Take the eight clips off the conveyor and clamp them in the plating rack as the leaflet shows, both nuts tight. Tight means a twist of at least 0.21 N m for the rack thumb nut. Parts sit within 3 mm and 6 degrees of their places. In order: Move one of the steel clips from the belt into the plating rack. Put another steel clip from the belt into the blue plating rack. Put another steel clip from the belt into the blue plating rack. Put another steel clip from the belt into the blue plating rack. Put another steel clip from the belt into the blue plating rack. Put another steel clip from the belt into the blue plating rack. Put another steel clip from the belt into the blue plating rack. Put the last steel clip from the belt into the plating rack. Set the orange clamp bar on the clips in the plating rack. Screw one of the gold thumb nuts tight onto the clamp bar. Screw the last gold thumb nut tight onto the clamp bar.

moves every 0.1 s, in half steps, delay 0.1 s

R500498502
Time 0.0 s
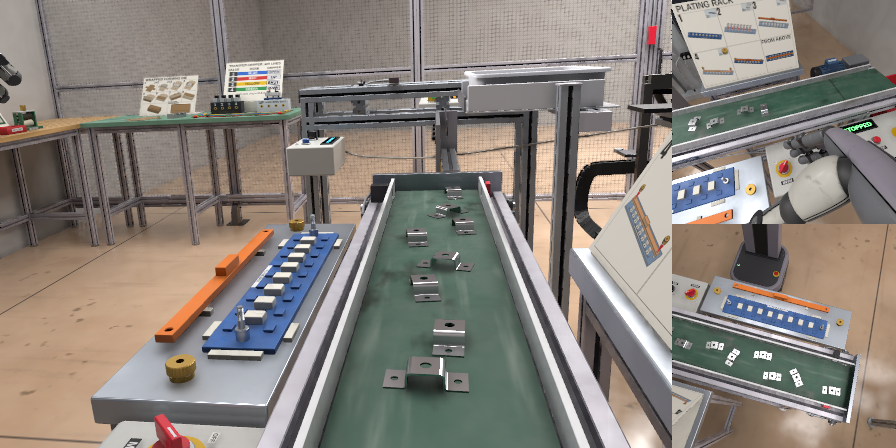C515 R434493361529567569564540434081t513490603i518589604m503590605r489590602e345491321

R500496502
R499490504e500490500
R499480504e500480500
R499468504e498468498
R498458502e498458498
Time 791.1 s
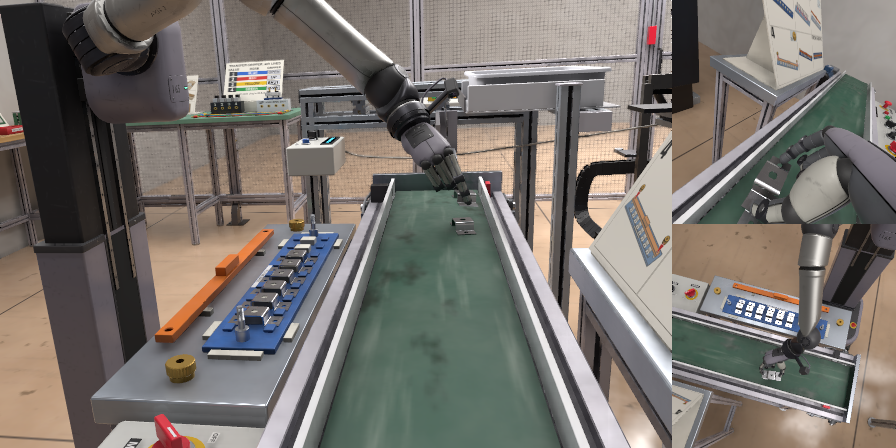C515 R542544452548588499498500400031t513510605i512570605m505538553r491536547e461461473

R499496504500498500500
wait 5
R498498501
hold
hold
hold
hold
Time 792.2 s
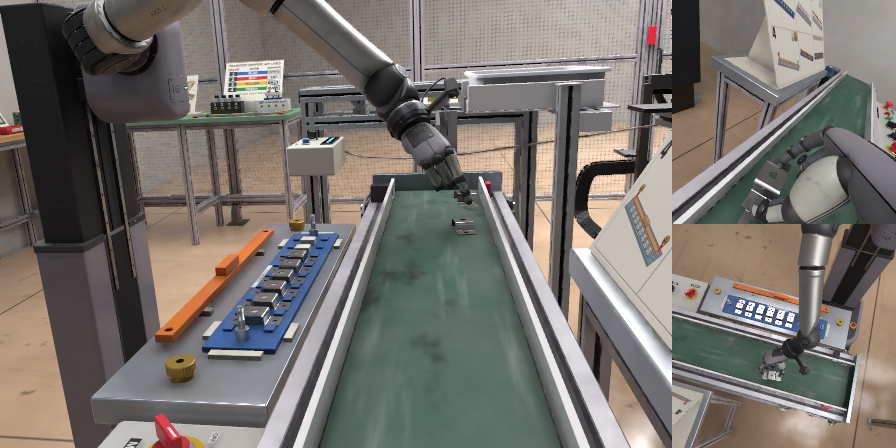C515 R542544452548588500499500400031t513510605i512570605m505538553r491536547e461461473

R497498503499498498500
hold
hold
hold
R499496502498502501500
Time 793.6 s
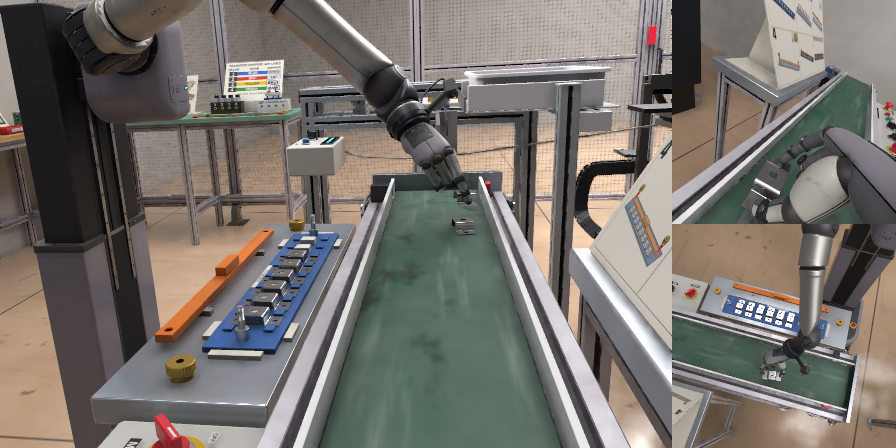C515 R542544453548588500500500400031t513510605i512570605m505538553r491536547e461461473

hold
R498496501500502500500
R500496500500506500500
hold
hold
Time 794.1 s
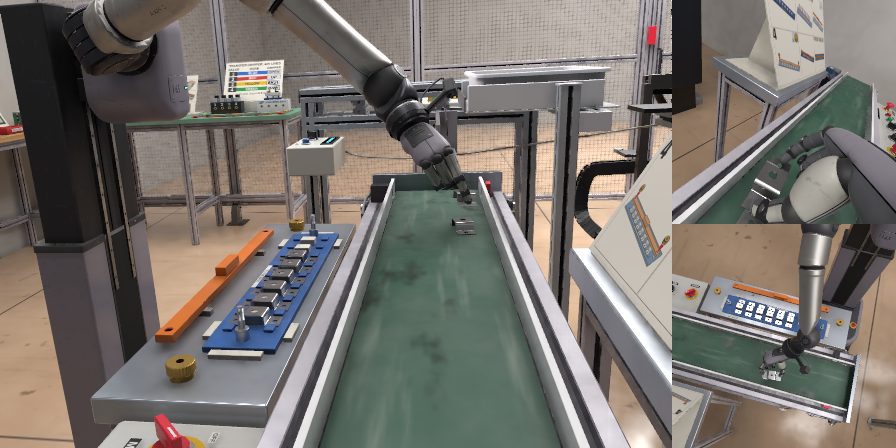C515 R542544452548588500499500400031t513510605i512570605m505538553r491536547e461461473

hold
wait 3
R499498502500498500500
R499498502500496500500
hold
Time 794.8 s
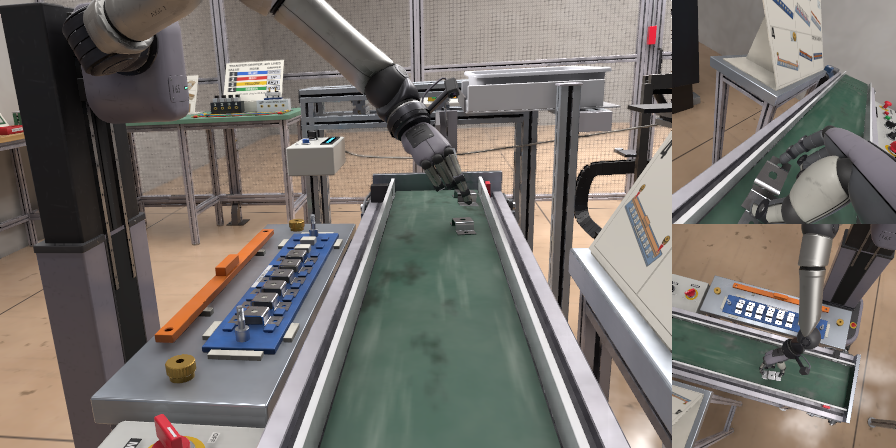C515 R542544452548588499499500400031t513510605i512570605m505538553r491536547e461461473

hold
hold
R499498502500502500500
R499498502500504500500
hold
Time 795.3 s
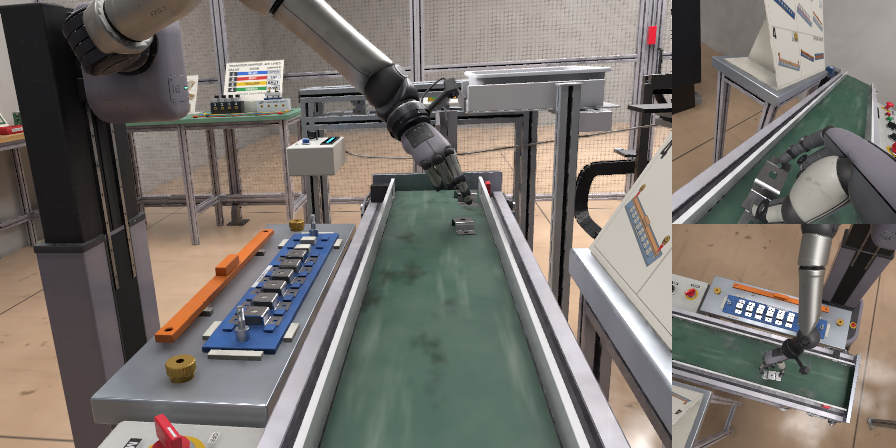C515 R542544452548588500499500400031t513510605i512570605m505538553r491536547e461461473

hold
hold
R497496503
R497496503500498500500
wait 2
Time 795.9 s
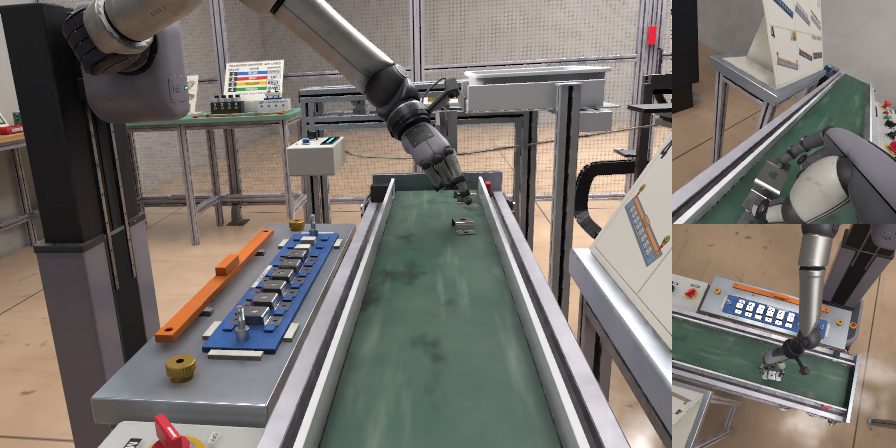C515 R542544452548588499499500400031t513510605i512570605m505538553r491536547e461461473

hold
hold
hold
R499498504
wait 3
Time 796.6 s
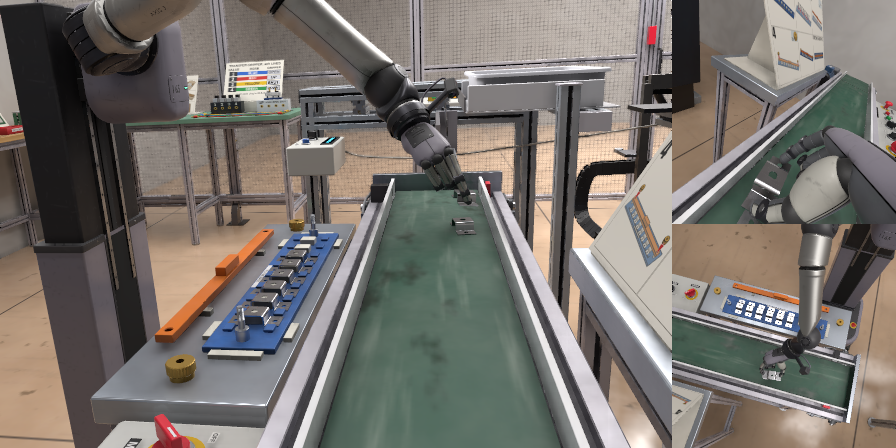C515 R542544453548588500499500400031t513510605i512570605m505538553r491536547e461461473

R499496502498502499500
R498496501
hold
hold
R499498502
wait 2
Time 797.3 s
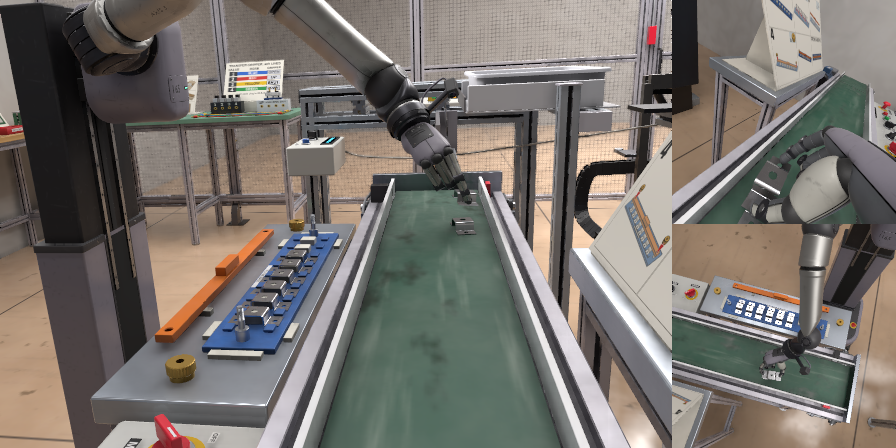C515 R542544452548588498498499400031t513510605i512570605m505538553r491536547e461461474

hold
R499498502500498500500
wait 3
R497496503
hold
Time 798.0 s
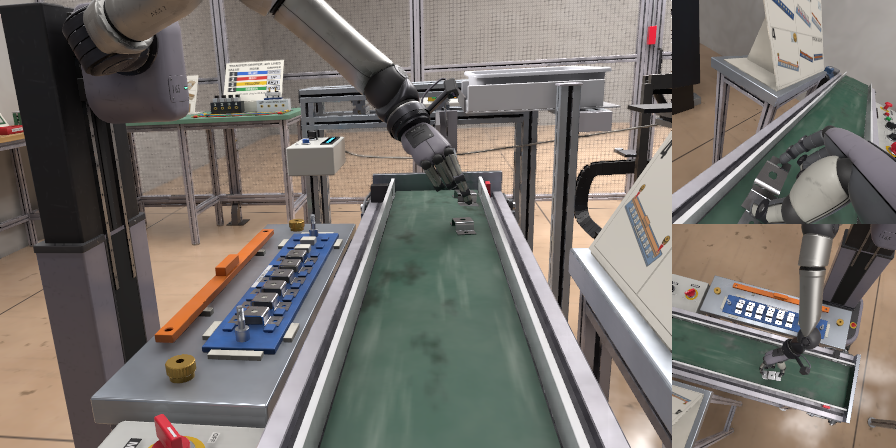C515 R542544452548588499499499400031t513510605i512570605m505538553r491536547e461461473

hold
hold
R499498502502500499500
hold
hold
